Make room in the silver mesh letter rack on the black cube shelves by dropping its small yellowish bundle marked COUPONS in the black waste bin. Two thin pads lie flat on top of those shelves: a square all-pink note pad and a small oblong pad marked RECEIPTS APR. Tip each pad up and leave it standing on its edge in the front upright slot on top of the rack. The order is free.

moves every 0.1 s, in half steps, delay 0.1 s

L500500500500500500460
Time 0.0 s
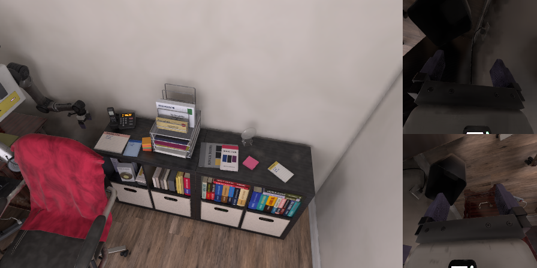C547 R291872522502600500473501404094e219818483 L270862613503600496511503599094e191831634

R493492510497498494500 L510492496499494496460e507500504
R482478524494496483500 L527482490498486490460e516498510
R471462547490492473500 L544468484498478482460e530496518
R467450571487490468500 L559456477498468476461e544492526
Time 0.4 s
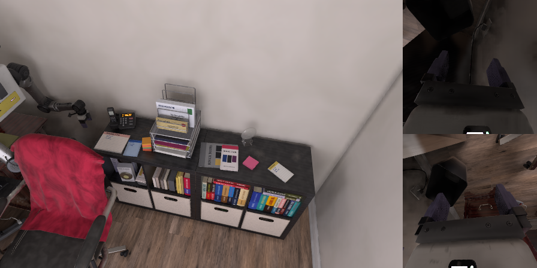C547 R288867527513599496477499403094e215821483 L275859611510599496502504600070e194831636

R471444592485490466500 L566450475497464475500e553492526
R482442608488492469500 L565450477497466475500e550494512
R486446609490492473500 L555460481497472477500
R487450599490492476500 L538472484497480483500
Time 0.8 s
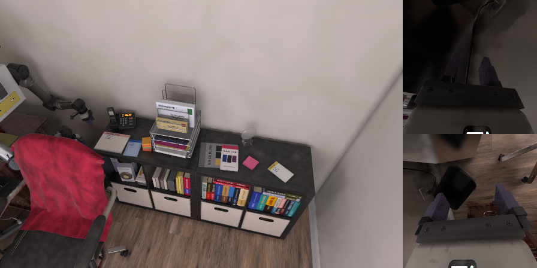C547 R283856548536593489482495402094e214823492 L289849606529596499478507597040e204830638

R488460578493494482500 L521484490498488490500
R492472557496496487500
R496484533496498493500 L501498499
hold
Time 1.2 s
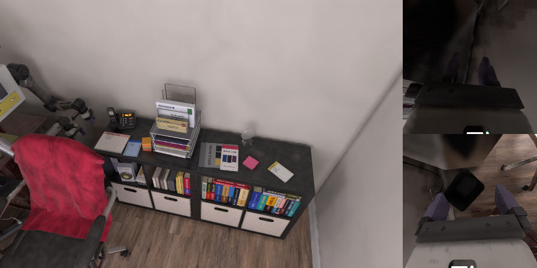C547 R281849561546588486485492401094e216822500 L291847605533594500474509596040e205830636

R501500501500500500500 L501500499
hold
R500500500
hold
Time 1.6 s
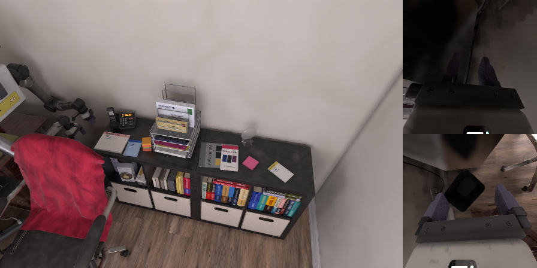C547 R281849561546588486485492401094e216822500 L291847605533594500474509596040e205830636

R500496500 L500496500
R499486499e496488501 L500486500e500484500
R500470500e496470501 L500470500e499468499
R500458500e499458501 L500458500e500458500
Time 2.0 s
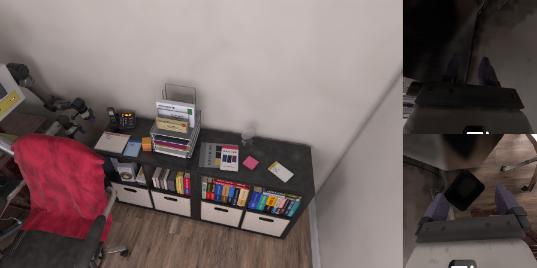C547 R281845561546588486485492401094e216819501 L291843605533594500474509596040e206827636

R500450500e503458500 L500450500e504458501
R501450499e503458500 L500448500e504458501
R501454499e500458500 L500456500e503458500
R500460500e500458500 L500460500e500458500
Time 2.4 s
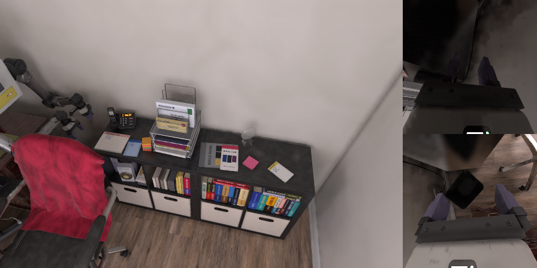C547 R281835561546588486485492401094e216809501 L291833605533594500474509596040e206818636

R499460501e500458500 L500460500e500458500
R500458500e500458500 L500458500e500458500
R500458500e500458500 L500458500e500458500
R500460500e500458500 L500460500e500458500
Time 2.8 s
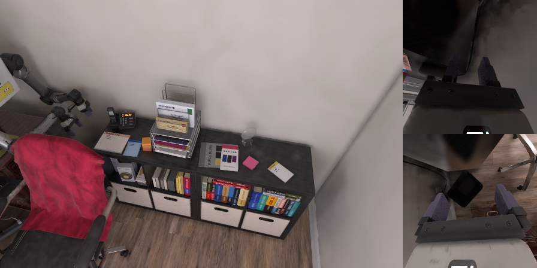C547 R281826561546588486485492401094e216800501 L291824605533594500474509596040e206809636

R500460500e500458500 L500460500e500458500
R500460500e499458501 L500462500e499458499
R500468500e497460500 L500470500e496458499
R500484500e497474500 L499484501e496472499
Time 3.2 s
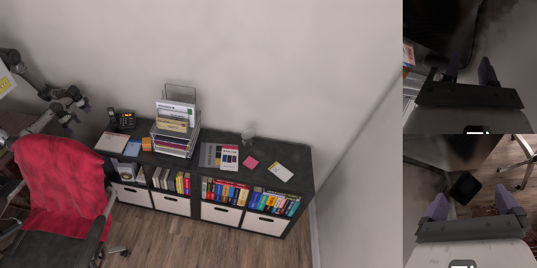C547 R281818561546588486485492401094e216791501 L291816605533594500474509596040e206800636

hold
hold
hold
hold
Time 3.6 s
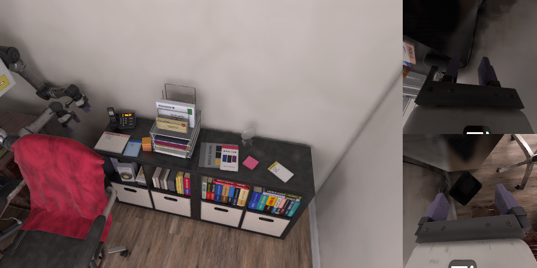C547 R281818561545588486485492401094e216790501 L291815605533594500474509596040e205799636

R499498499501500499500 L503496497500498500500
R487492493504494490500 L515490481493486499500
R474484483507488482500 L529480461487470496500
R459474471512482473500 L544468437480452495500
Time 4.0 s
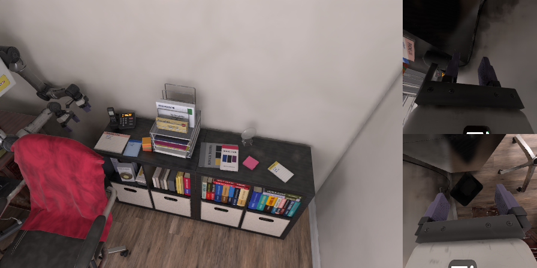C547 R278816560552585491489496401094e213792495 L294813602534594499463514592040e208800630

R447466465517478466500 L558460423476438493500e549502381
R440458461518474459500 L567454414473430493500e555492364
R436450457518470456500 L571450410470426493500e559478362
R437436447518464459500 L572448409469422495500e561464366
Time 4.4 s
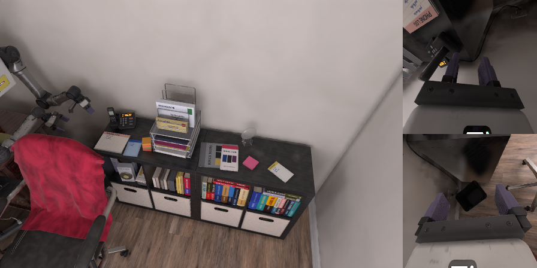C547 R266807552574567512508509401094e200793473 L308804584539592499426532559040e220798603

R448420438512462464500 L572450406467424496500e564456389
R471408432503462475500 L572448406466424498500e570450420
R494402432494464486500 L574446410466424498500e577448450
R518400433486468500500 L571440418466424498500e580446469
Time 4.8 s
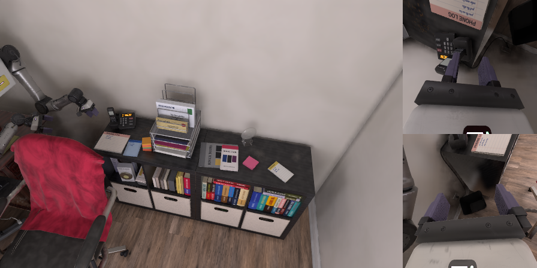C547 R258788538578552535537508407094e197781446 L323793564541591499409541501040e235787585

R533400435479472510500 L567434426466424498500e577442469
R547402437472476517500 L563426436465424496500e576438476
R554406439468480522500 L559416446463426495500e575434484
R559408443466480523500 L555406458463426495500e569430486
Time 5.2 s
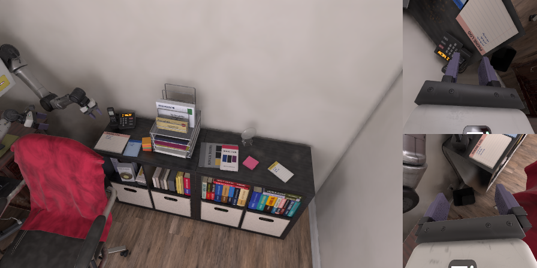C547 R267768525565567537553496415094e214756431 L337777550544590499426535443040e251774579

R557410444466482523500 L549400467462426496500e563428484
R552414447469484523500 L542400477465432496500e553430480
R543426453473486522500 L535408484469440495500e545436482
R532444464480488514500 L525428491476454496500e535448492
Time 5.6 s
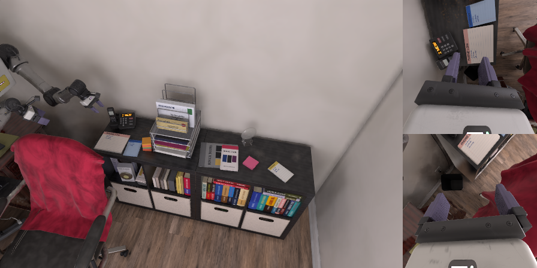C547 R278750513549583527564487424094e226734428 L347756544547588499465518408040e263759575

R521464479487492510500 L517452494483470497500e523462494
R510482490 L508476497493486499500
L501492499497496500500
hold
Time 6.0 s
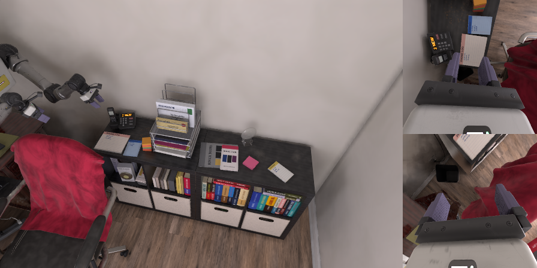C547 R281745510544587524567486427094e228729428 L349750543548588499479511403040e266754574

hold
hold
B505500500
B514500500
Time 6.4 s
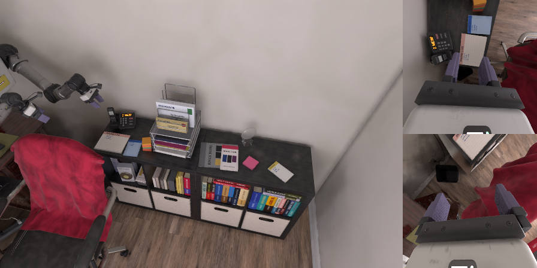C547 R281746510544587524567486427094e229729428 L349750543548588499479510403040e266754574

B524500500
B534499501
B542499501
B550499501
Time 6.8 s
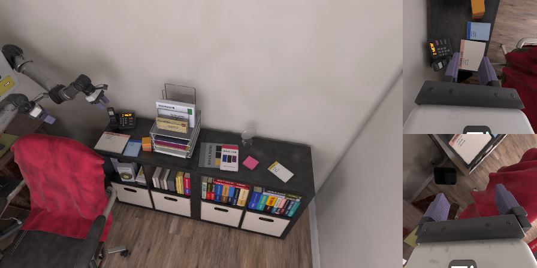C547 R294746507544587524567486427094e242729425 L362750540548588499479510403040e279754572

B556499501
B562499501
B566499501
B568498501
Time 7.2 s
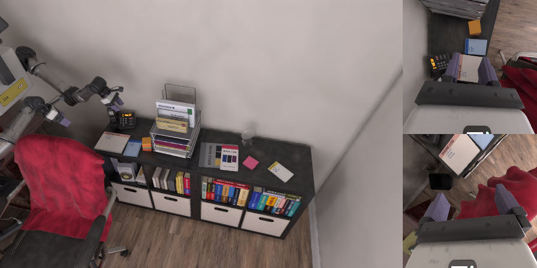C547 R320745502544587524567486427094e268729420 L388750535548588499479510403040e305754566

B569498501
R500500497499500501500 B569499501
R500500500 B568499501
B564498501
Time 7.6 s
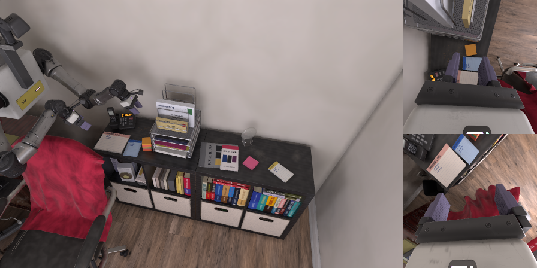C547 R350745496543587524568486428094e297729413 L417750530548588500480511403040e334754560

B559498501
B552499501
B545499501
B538499501
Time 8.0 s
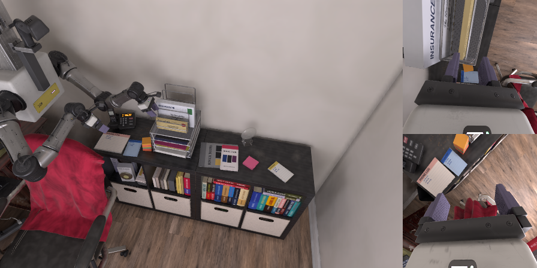C547 R373745491543587524568486428094e320729408 L440750525548588500480511403040e356754555

B529499500
B519499500
B509500500
hold
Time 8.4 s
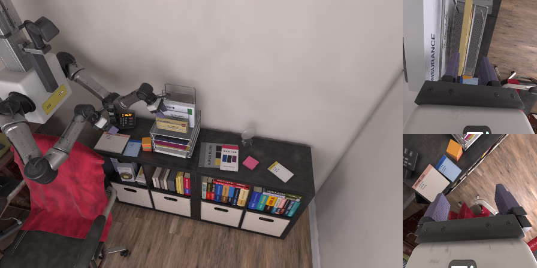C547 R382745489543587524568486428094e329729406 L449750523548588500480510403040e365754553

hold
hold
hold
hold
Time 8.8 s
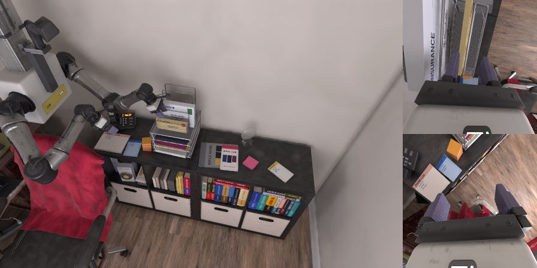C547 R381745489543587524568486428094e329729406 L448750523548588500480510403040e365754553

hold
hold
L520512506501502507500
L540526514503502514500
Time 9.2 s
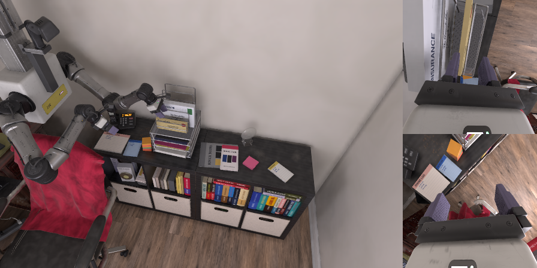C547 R381745489543587524568486428094e329729406 L450751523546589500479510403040e366753554

L545542520503502511500
L540554520501500507500
L527554513
L518544504
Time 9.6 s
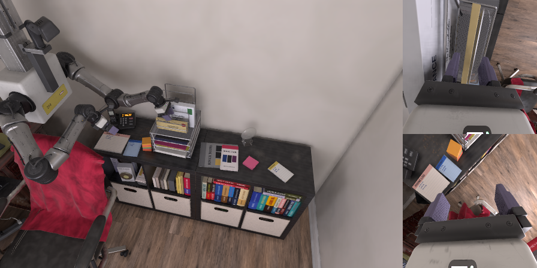C547 R381745489543587524568486428094e329729406 L458761527540592501478510403040e370749556

L516534501
L513528501
L507514501
L503504500
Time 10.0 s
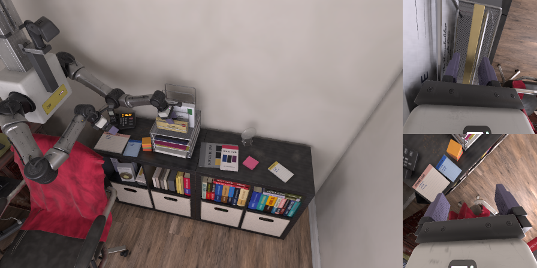C547 R381745489543587524568486428094e329729406 L460767527540592501478510403040e370749557

hold
L500500500500500500460
hold
hold
hold
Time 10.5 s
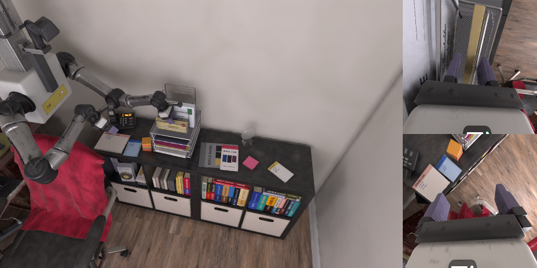C547 R381745489543587524568486428094e329729406 L460767526540592500478510403028e370749557

hold
hold
hold
hold
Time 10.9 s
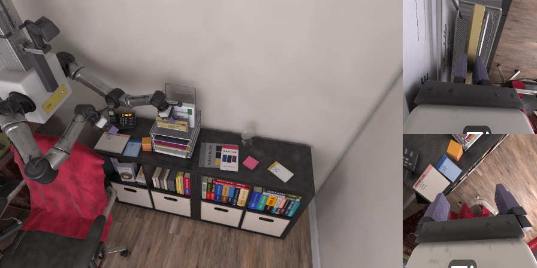C547 R381745489543587524568486428094e329729407 L460767527540592501478510403015e370749557

hold
hold
L499476499
L500450497
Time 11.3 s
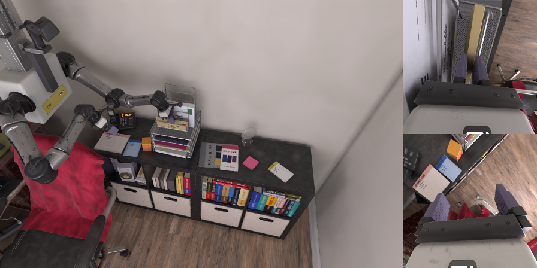C547 R381745489543587524568486428094e329729406 L460765527540592501478510403015e370748557

L501422496
L499410496
L489404489499500493500
L477412477497502486500
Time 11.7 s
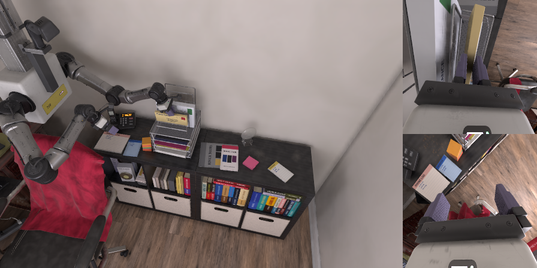C547 R381745489543587524568486428094e329729406 L460747526542591500478510403015e373741555

L456438462496502476500
L442460451494500469500e469558492
L445480453494500472500e470556499
L462486468496500479500e477538497
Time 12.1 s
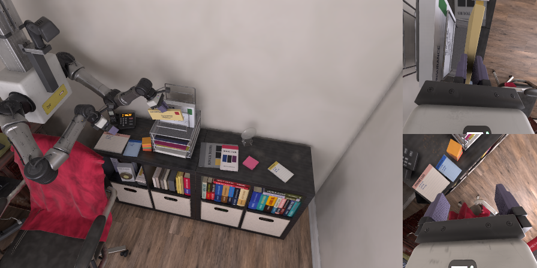C547 R381745489543587524568486428094e329729406 L449737517559581497480511403015e367750553

L483492483497500489500
L494498494
hold
hold
B497500500
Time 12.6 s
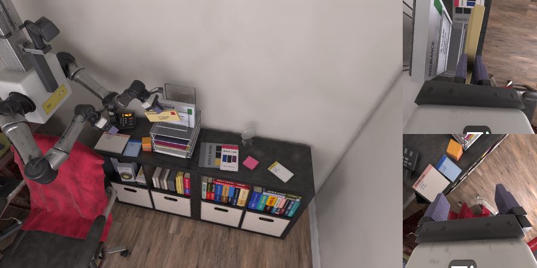C547 R381745489543587524568486428094e329729406 L447736515563578496480511403015e366752552

B488500500
B476501500
B463501500
B452501500
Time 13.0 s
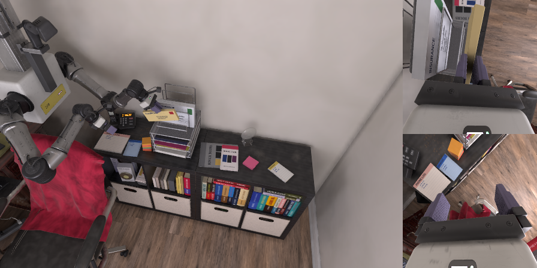C547 R375745490543587524568486428094e320729408 L441736516563578496480511403015e357752554

B444502500
B439502500
B435502500
B435502500
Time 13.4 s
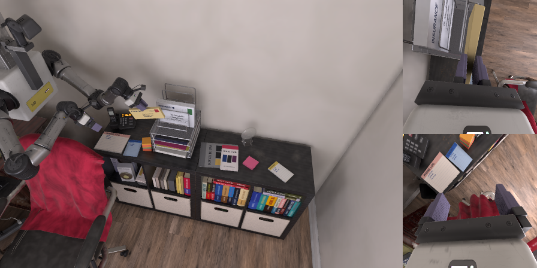C547 R351745496543587524568486428094e295729414 L416736522563578496480511403015e332752560

B438501500
B443501500
B450502500
B460502500
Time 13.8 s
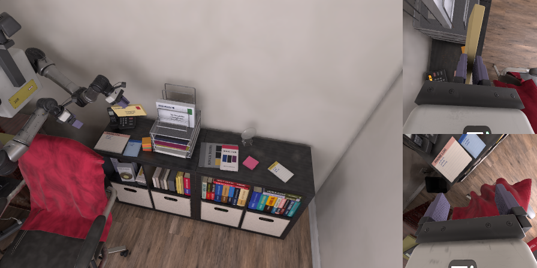C547 R325745501543587524568486428094e271729419 L390736527563578496480511403015e307752565

B472501500
B484500500
hold
hold
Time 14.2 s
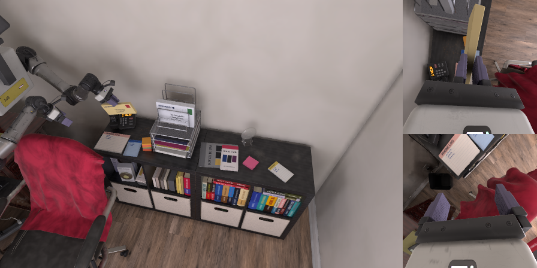C547 R314746504543587524568486428094e263729421 L380736530563578496480511403015e299752567

L503498500
hold
hold
hold
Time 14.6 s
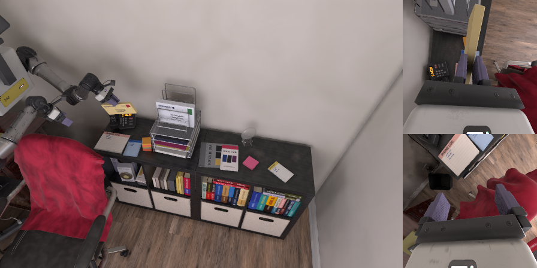C547 R315745504543587524568486428094e263729421 L381736529563578496480511403015e300752567

hold
L493518518499500501500
L483538540499502504500
L475562562500502506500
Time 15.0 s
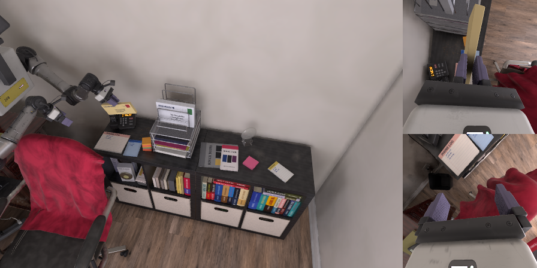C547 R315745504543587524568486428094e263729421 L379738532562578495480510403015e298756569

L468576578499502507500
L458588582499502507500
L448592581499502507500
L435594574497502508500
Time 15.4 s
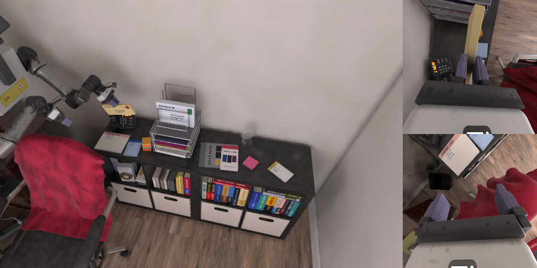C547 R315745504543587524568486428094e263729421 L371755548558581493478508403015e288774581

L425594567497502508500
L417592555499502507500
L408590544499502507500
L398586531499502507500
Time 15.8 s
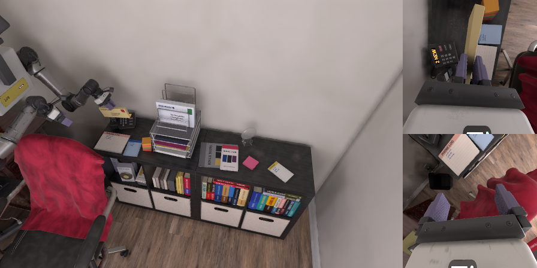C547 R315745504543587524568486428094e263729421 L355775561554584491476505403015e269790591

L393582520499502507500
L390578511499502507500
L385576507500502506500
L384574503500502506500
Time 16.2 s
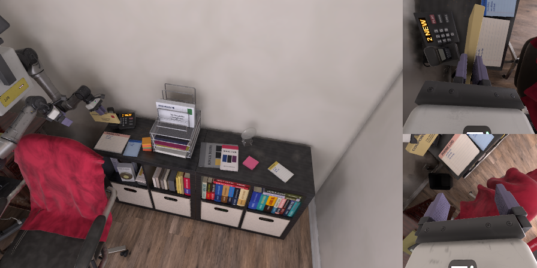C547 R315745504543587524568486428094e263729421 L332792565550586489474503403015e244800597

L385576502499502507500
L393582503499502507500
L398590506500504506500
L408600507501506507500
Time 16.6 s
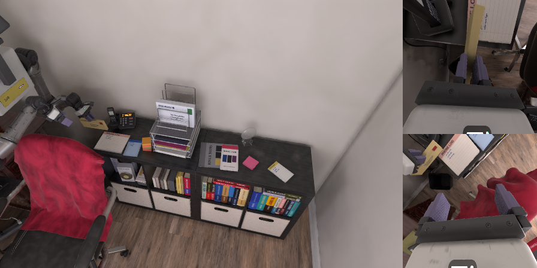C547 R315745504543587524568486428094e263729421 L308809566546588488473501404015e216801605

L418608509501508510500
L434620510503510511500
L446628511504512513500
L456636513504514516500
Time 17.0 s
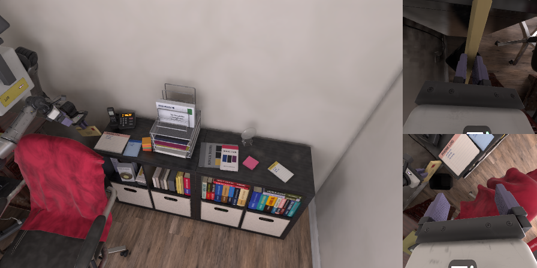C547 R315745504543587524568486428094e263729421 L292832568542590487467502406015e201798614

L467632513504514513500
L475630514504514510500
L475630514506514511500
L475630514506514511500
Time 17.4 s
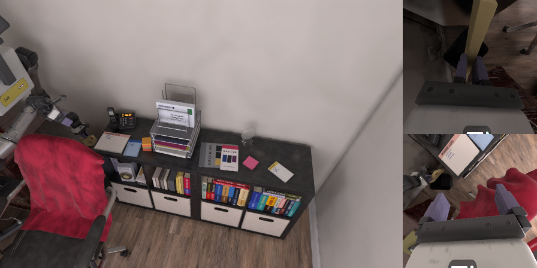C547 R315745504543587524568486428094e263729421 L285861571531594486457501410015e203798618

L475630514504514510500
L476626513503512508500
L482620513503510508500
L486608509503508506500
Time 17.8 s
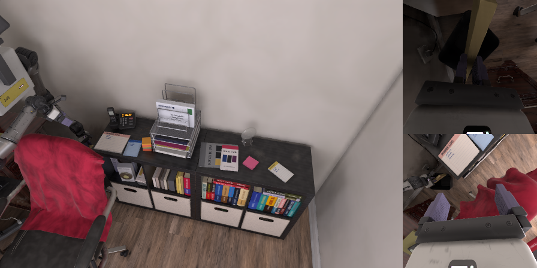C547 R315745504543587524568486428094e263729421 L279890574523596487449501414015e213800616

L492596506501506504500
L493586501
L499580501
L499570501
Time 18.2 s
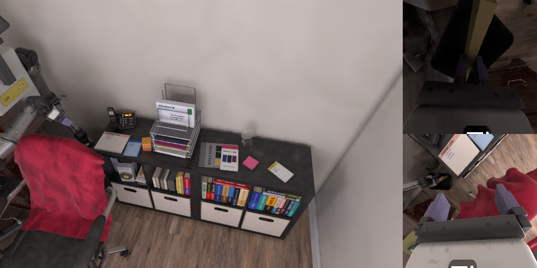C547 R315745504543587524568486428094e263729421 L278910575521597486446500416015e228802607

L499554501
L497530500
L497510500
hold
